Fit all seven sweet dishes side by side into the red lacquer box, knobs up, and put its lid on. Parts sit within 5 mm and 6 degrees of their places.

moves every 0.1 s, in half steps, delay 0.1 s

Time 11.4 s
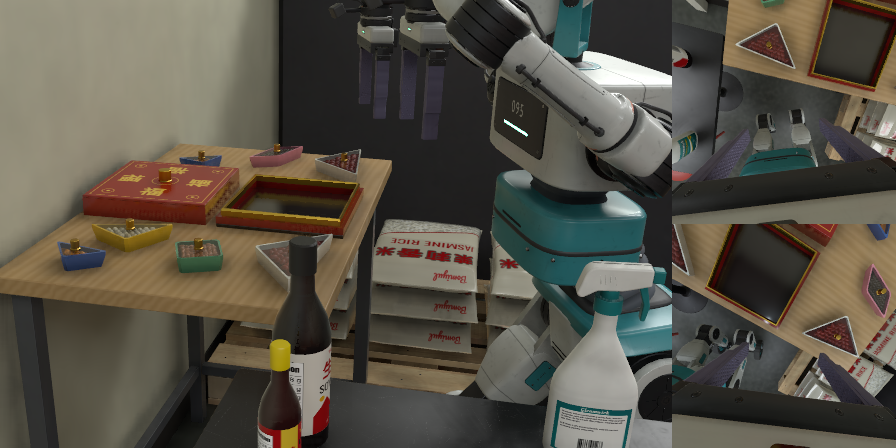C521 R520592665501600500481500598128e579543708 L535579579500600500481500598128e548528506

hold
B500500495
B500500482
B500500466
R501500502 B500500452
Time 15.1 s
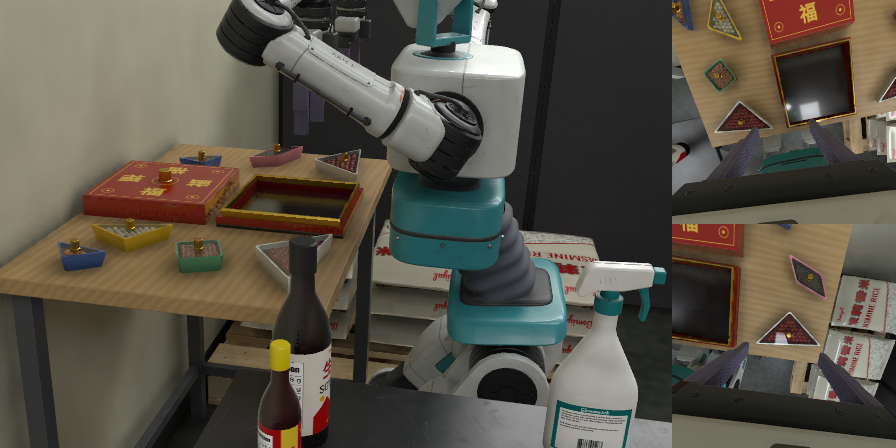C521 R507592701500600500518500598128e578543720 L489587600499600501525500597082e472534530

L490542429498514501485
L489544430498514501500
L489548430499514498484
L490552435499514498500
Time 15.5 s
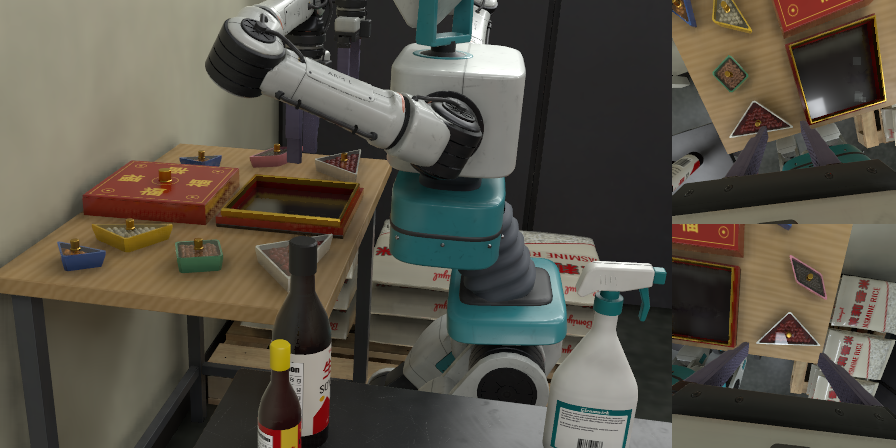C521 R508592701500600500518500598128e578543720 L487595586499600501533500594060e471541513

L491554439497514500488
L493558442498514501500e515538441
L495560448498512501500
L495562458500510500500
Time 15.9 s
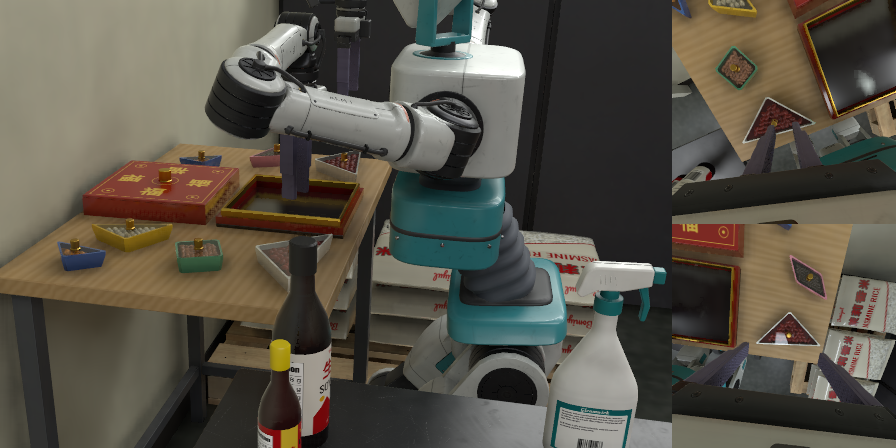C521 R507592701500600500518500598128e578543720 L485609571499600500545500589032e472551498

L495562468499508498500
L495550481497506500500
L498536494498504501500
L499518498
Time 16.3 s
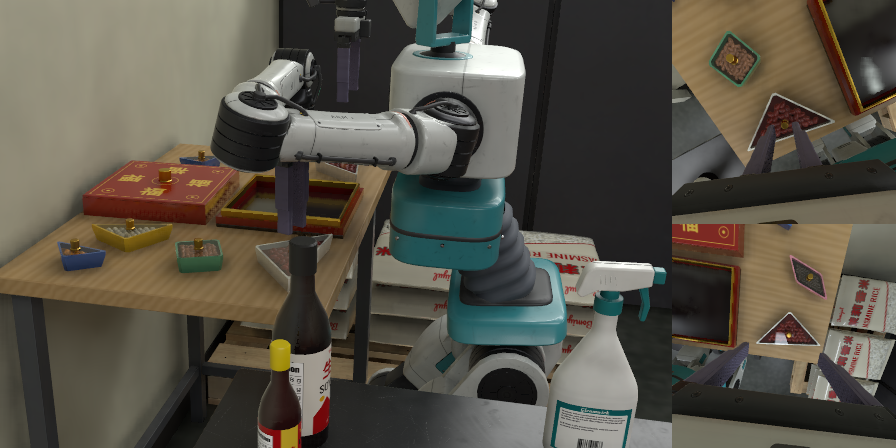C521 R507592701501600500518500598128e578543720 L484621565500600500550500587032e475560491

hold
L500500500
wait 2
L500502500
L502506499
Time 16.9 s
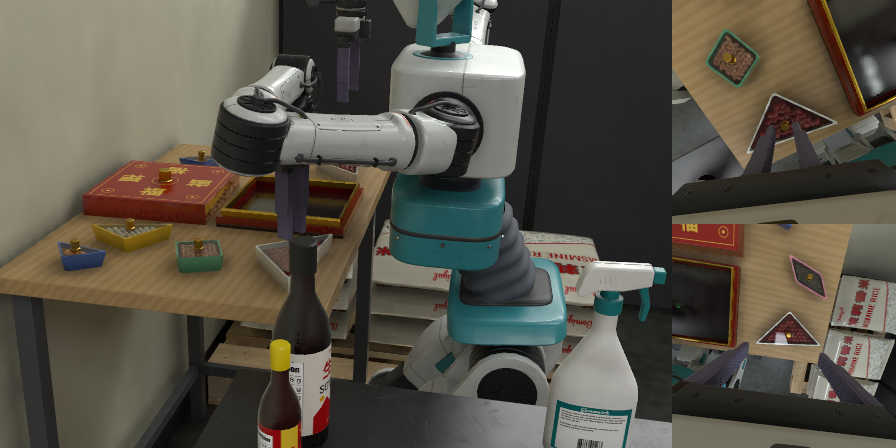C521 R507592701501600500518500598128e578543720 L484623565500600500550501586032e474562490

L502514499
L503520500
L501522502502500499500
L501522502
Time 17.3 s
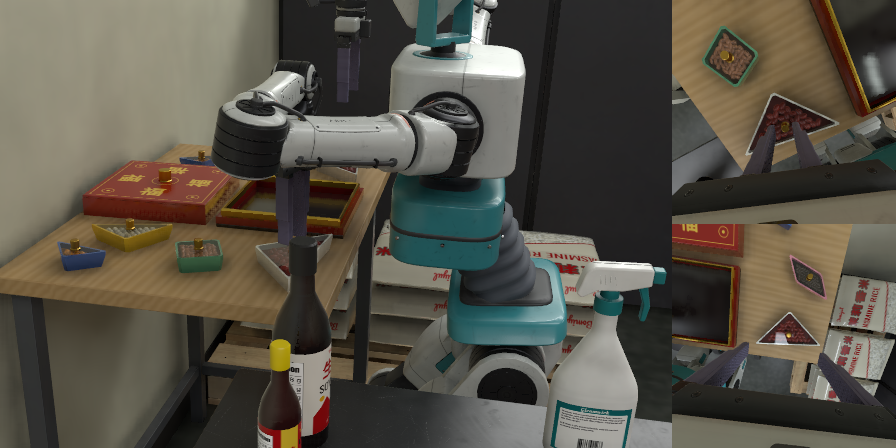C521 R507592701501600500518500598128e578543720 L484626564500600499550501586032e474563490

L502516499
L500510500
L500504500
L500502500
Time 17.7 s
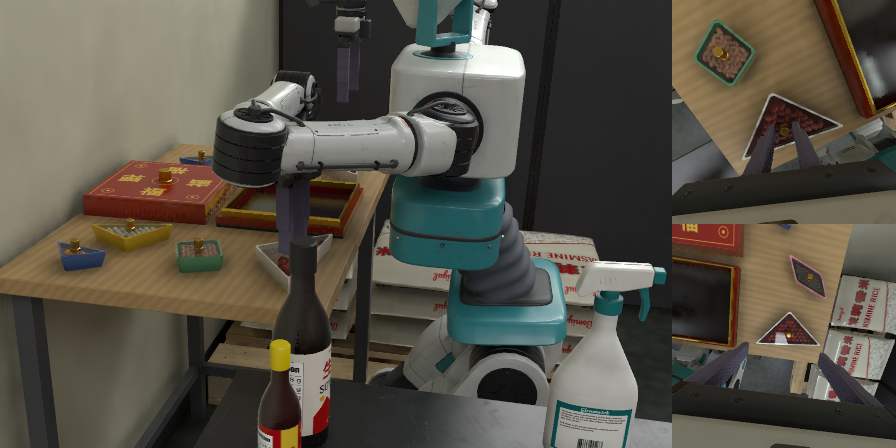C521 R507592701501600500518500598128e578543720 L485629565500600500550500586032e474565490

L500500500500500500468
hold
hold
hold
hold
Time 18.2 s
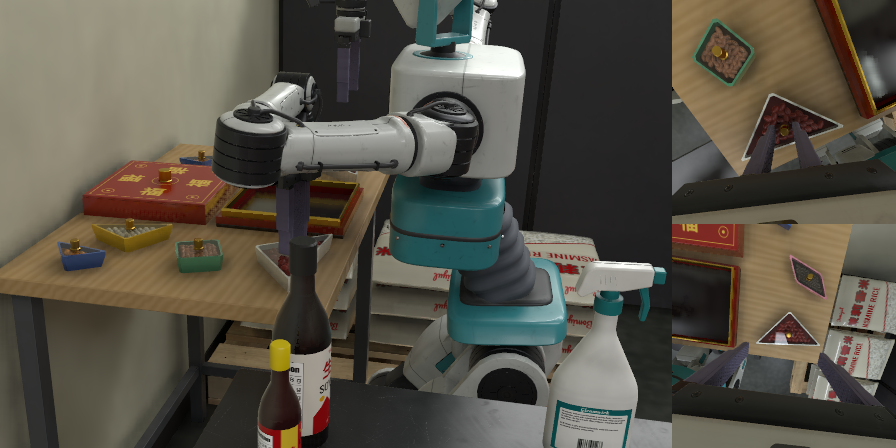C521 R507592701501600500518500598128e578543720 L485630565500600500550500586024e474565490

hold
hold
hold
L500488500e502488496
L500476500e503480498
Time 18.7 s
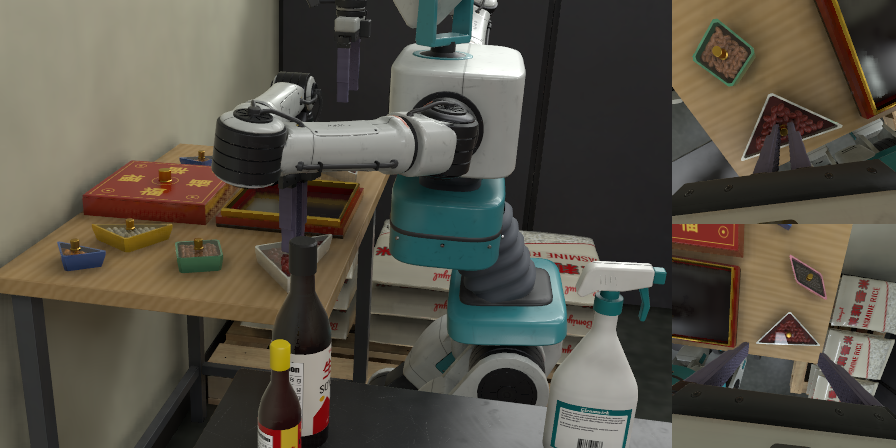C521 R507592701501600500518500598128e578543720 L485629565500600500550500586014e474565490

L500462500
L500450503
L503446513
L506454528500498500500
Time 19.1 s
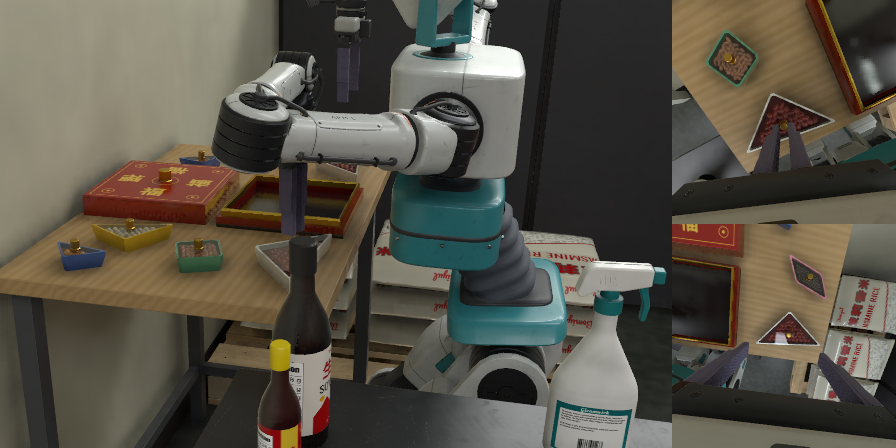C521 R507592701501600500518500598128e578543720 L485620565500600500550500586015e475561490

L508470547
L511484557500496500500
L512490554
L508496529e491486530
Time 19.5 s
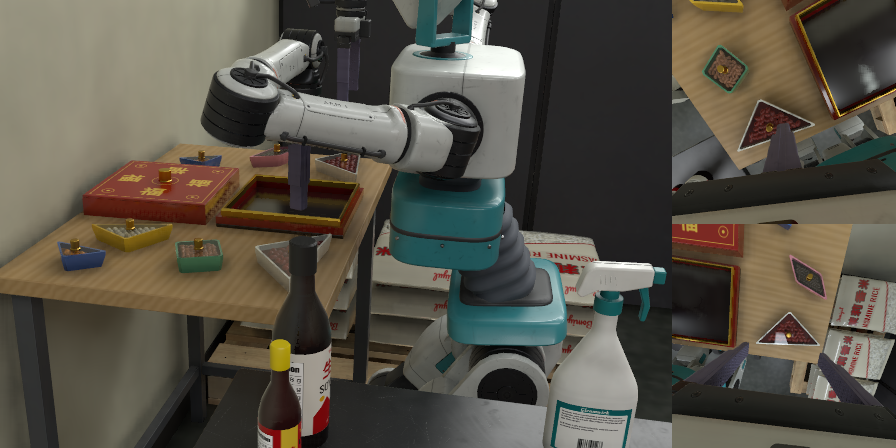C521 R507592701501600500518500598128e578543720 L487614576500600500548500588000e470555501

hold
hold
L498502494500500500532
L497502487
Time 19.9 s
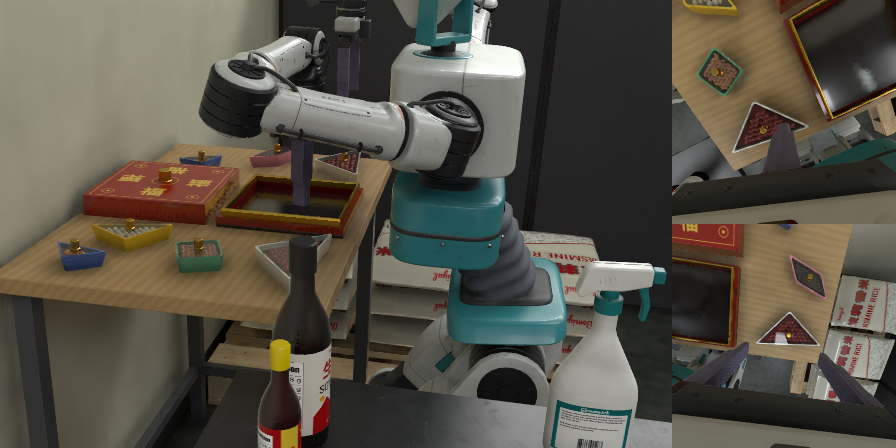C521 R507592701501600500518500598128e578543720 L487614578500600500548500588000e469553505

L497506480
L495510474
L492514471500502500500
L492516471
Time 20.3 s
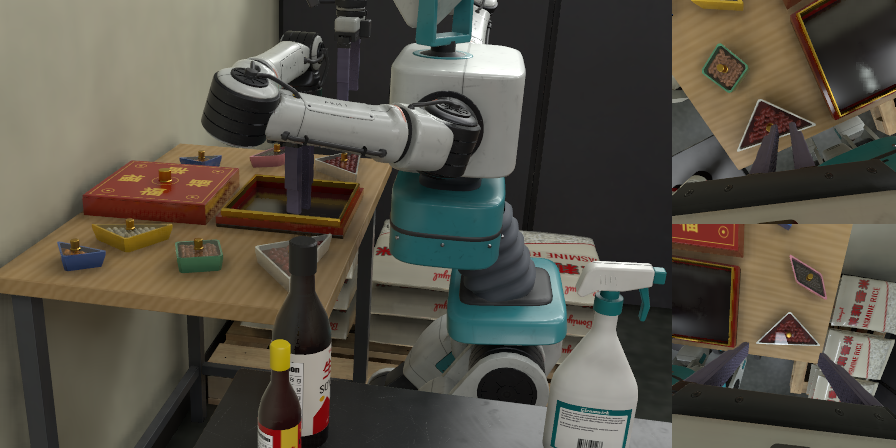C521 R507592701501600500518500598128e578543720 L486615573500600500548500588031e470555500

L495520471
L496524472
L496530478
L496532485500502500500
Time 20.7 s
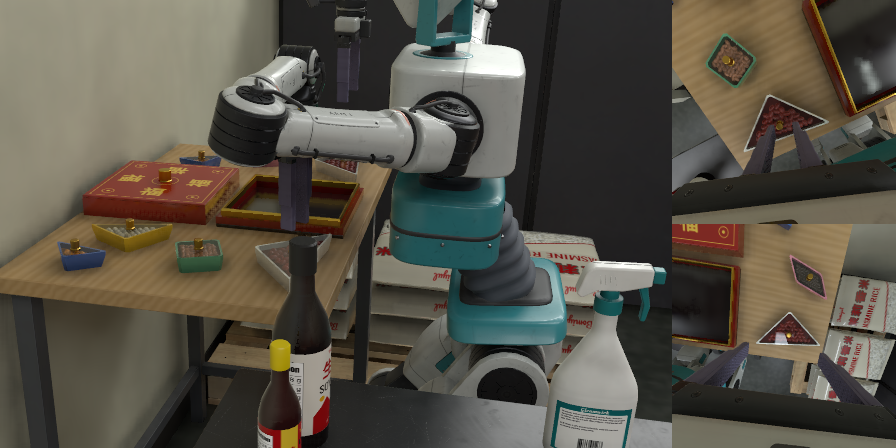C521 R507592701501600500518500598128e578543720 L485619567500600500549500587032e473559493

L497532490
L497528492
L499522496
L500516497
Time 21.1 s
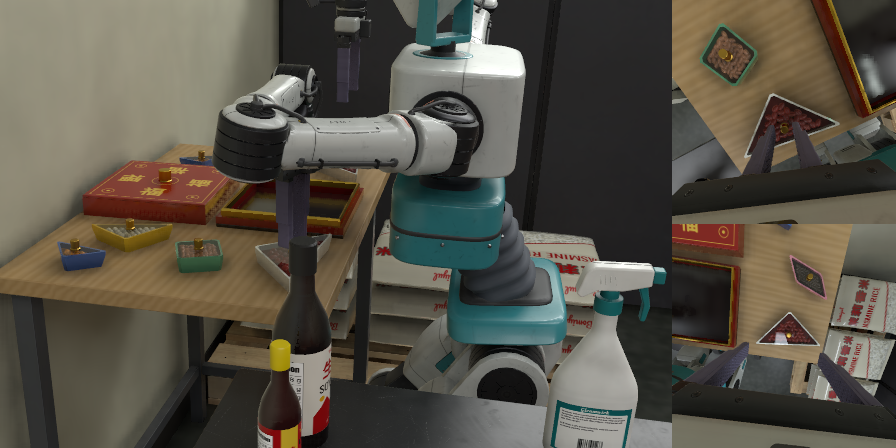C521 R507592701500600500518500598128e578543720 L484626564500600500550500587032e475564490

L500508500
hold
hold
L500500500
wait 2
L501502502
L501504502
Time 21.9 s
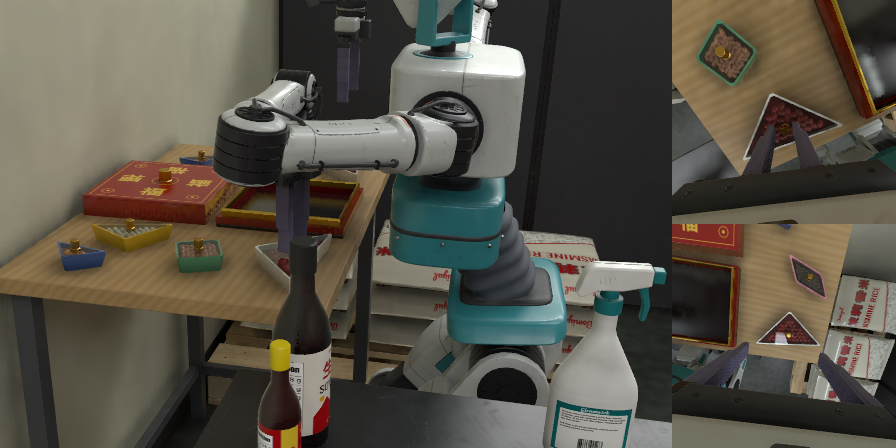C521 R507592701501600500518500598128e578543720 L484629564500600500550500587032e475565489

L501506502499502498500
L501506502
L501506502
hold
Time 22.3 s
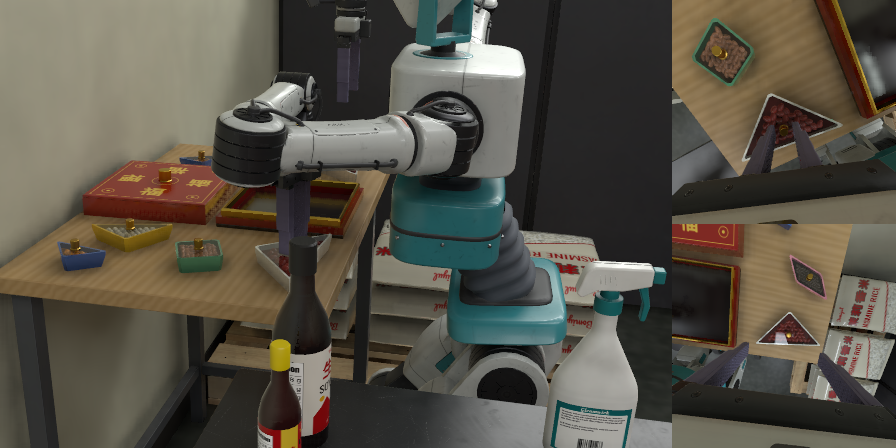C521 R507592701501600500518500598128e578543720 L485630565500600500550500586032e474565490

L500502500
L500502500
hold
hold
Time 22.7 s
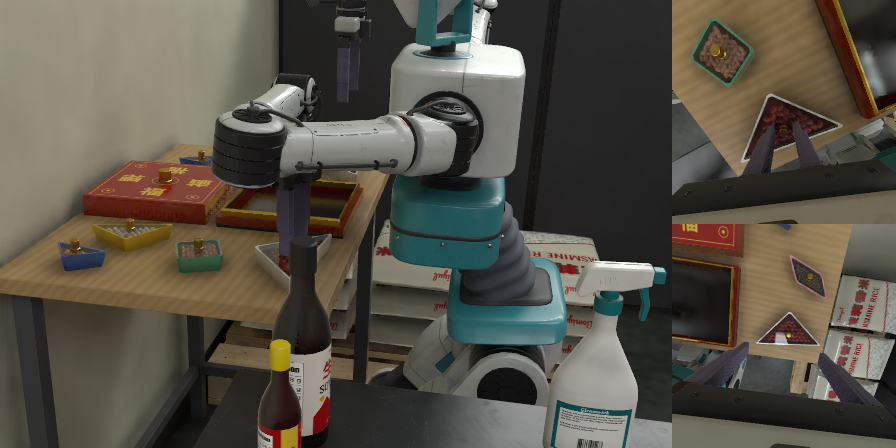C521 R507592701501600500518500598128e578543720 L485630565500600500550500586032e474566490

L500500500500500500468
hold
hold
hold
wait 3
